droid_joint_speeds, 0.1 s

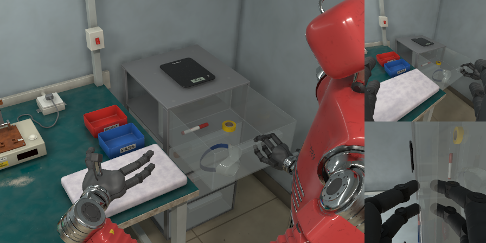R joints -48 -7 12 116 -116 -36 -51, 215 -449 772, 70 -71 -8, -6 5 -100, 13, tips 18 -14 145, 18 14 145, -18 14 145, -18 -14 145. L joints 39 19 -6 92 -78 88 -138, 541 98 1075, 2 -99 -15, -99 -4 11, 126, tips 18 74 147, 18 -74 147, -18 -74 147, -18 74 147. Torso joints 433. Camera 225 860 1779, 17 -79 -59, -97 -23 2

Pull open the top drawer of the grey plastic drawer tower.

[-0.05, 0.00, -0.05, -0.01, -0.06, -0.06, 0.06, 1.00, 0.000, -0.053, 0.019, 0.000, 0.072, 0.036, 0.000, 0.072, 0.035, 0.000, -0.070, 0.032, 0.00, 0.00, 0.00, 0.00, 0.00, 0.00, 0.00, 0.00, 0.000, 0.000, 0.000, 0.000, 0.000, 0.000, 0.000, 0.000, 0.000, 0.000, 0.000, 0.000, 0.000]
